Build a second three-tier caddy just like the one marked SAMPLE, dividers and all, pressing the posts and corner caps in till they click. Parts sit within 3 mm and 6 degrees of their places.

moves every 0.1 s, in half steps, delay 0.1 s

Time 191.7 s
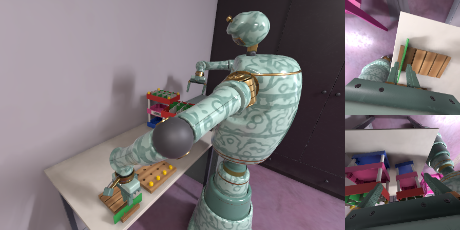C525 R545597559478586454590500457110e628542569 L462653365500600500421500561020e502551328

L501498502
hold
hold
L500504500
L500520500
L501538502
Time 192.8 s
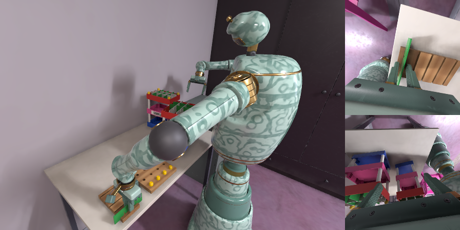C525 R545597559478586454590500457110e628542569 L463662365500600500421500561020e500556332

L500498500500500500480
hold
hold
hold
hold
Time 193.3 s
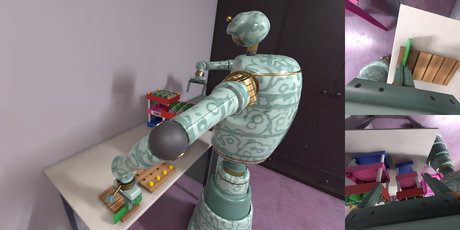C525 R545597559478586454590500457110e628542569 L462662366500600500421500561002e500556332

hold
L500482500
L500466503
L500458517500504500500e499480496
L500454534500508500500
L507446554500514500500
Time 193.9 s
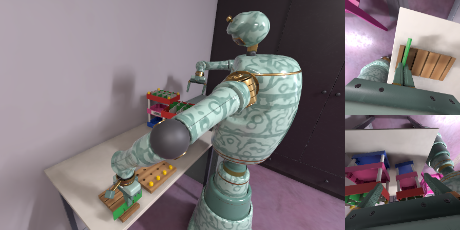C525 R545597559478586455590500457110e628542569 L462655368500600500422500562002e500552331

L516440570500520500500
L520436579500526500500
L524436581500528497500
L529436582500528497500
L534438582500530500500
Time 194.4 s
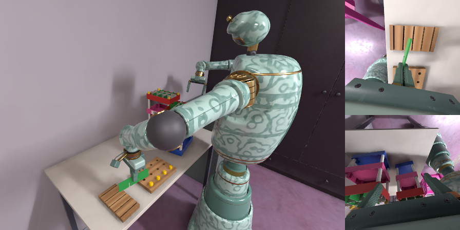C525 R545597559479586454590500457110e628542569 L466640385500600500435500576002e498549333

L536438582500532500500e472480533
L535438580500530500500e467476540
L538438581500530500500
L541440581500532497500
L544442579500532497500
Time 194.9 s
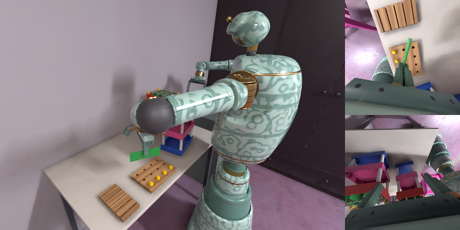C525 R545597559479586454590500457110e628542569 L477621410499600500462500593002e488542345

L545440581500532500500
L544438579500532500500
L542440576502532499500
L543444575502530499500
L546446575500530500500e481466580
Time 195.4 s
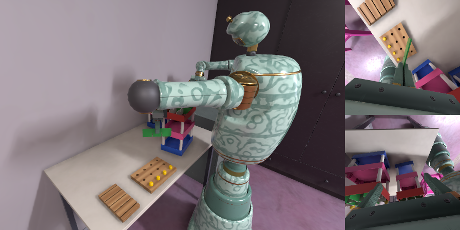C525 R545597559479586455590500457110e628542569 L487607429499600500489500599002e482537359

L547446580500530500500e486462586
L546446582500530497500e491466587
L545450583500530497500e498468590
L543456585502530499500
L539462590501528502500
